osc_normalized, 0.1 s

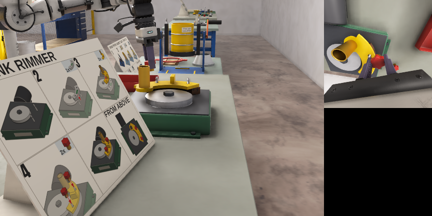R 743 -102 146, 13 -2 -99, -39 92 -7, 32. Base. Camera 929 -1251 369, -12 94 -31, 99 13 -1

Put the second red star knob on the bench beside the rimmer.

[-0.053, 0.060, -0.047, 0.047, -0.058, -0.248, 1.00, 0.000, 0.000, 0.000]
